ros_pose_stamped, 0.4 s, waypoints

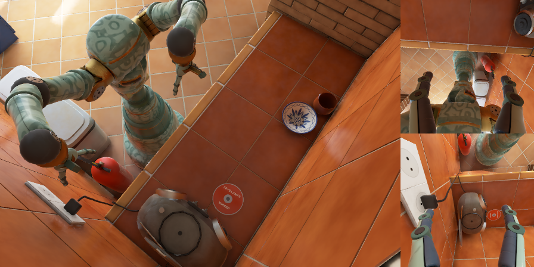R 312 -379 425, 0 0 -100, 0 100 0, 83, tips 0 -50 96, 0 49 97. L 358 -16 386, 0 0 -100, 0 -100 0, 83, tips 0 50 96, 0 -49 97. Camera 648 -319 1093, -21 26 -94, 80 60 -1
right_pose: {position: {x: 0.3120, y: -0.3786, z: 0.4246}, orientation: {x: 0.000, y: -1.000, z: -0.001, w: 0.000}}
right_gripper: {position: 0.0832}
right_thumb: {thumb_x: 0.0000, thumb_y: -0.0495, thumb_z: 0.0964}
right_index: {index_x: 0.0000, index_y: 0.0490, index_z: 0.0969}
left_pose: {position: {x: 0.3580, y: -0.0158, z: 0.3856}, orientation: {x: -1.000, y: 0.000, z: 0.001, w: 0.001}}
left_gripper: {position: 0.0832}
left_thumb: {thumb_x: 0.0000, thumb_y: 0.0497, thumb_z: 0.0964}
left_index: {index_x: 0.0000, index_y: -0.0493, index_z: 0.0967}

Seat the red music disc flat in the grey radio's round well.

right_pose: {position: {x: 0.3116, y: -0.3741, z: 0.4161}, orientation: {x: 0.004, y: -1.000, z: -0.003, w: -0.013}}
right_index: {index_x: 0.0000, index_y: 0.0470, index_z: 0.0969}
left_pose: {position: {x: 0.3580, y: -0.0157, z: 0.3851}, orientation: {x: -1.000, y: 0.000, z: 0.000, w: 0.000}}
